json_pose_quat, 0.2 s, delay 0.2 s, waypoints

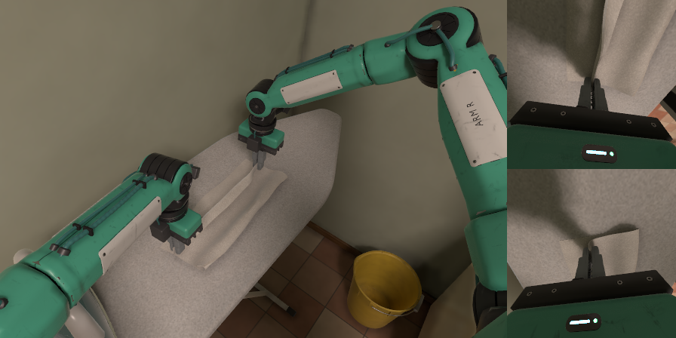R 629 -494 908, 0 0 -100, -99 -13 0, 3. L 598 -170 908, -1 0 -100, -99 -13 1, 3. Camera 249 67 1524, 42 -60 -69, -78 -62 6
{"right": {"position": [0.629, -0.494, 0.908], "rotation": [0.000, 0.752, -0.659, 0.000], "gripper": 0.003}, "left": {"position": [0.598, -0.170, 0.908], "rotation": [0.001, 0.752, -0.659, -0.004], "gripper": 0.003}}

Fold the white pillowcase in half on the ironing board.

{"right": {"position": [0.618, -0.495, 0.908], "rotation": [0.001, 0.752, -0.659, 0.000], "gripper": 0.025}, "left": {"position": [0.588, -0.171, 0.908], "gripper": 0.025}}
